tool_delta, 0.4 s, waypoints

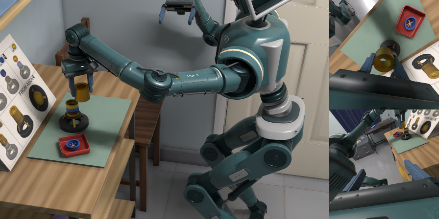R 64 867 1898, -22 38 -90, -95 11 28, 110. L -258 939 1476, 0 100 0, -89 0 -45, 50. Base. Camera 1090, 1 56 83, 100 -2 0

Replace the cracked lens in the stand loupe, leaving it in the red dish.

R500500500 L480532503500500458490 B500500500
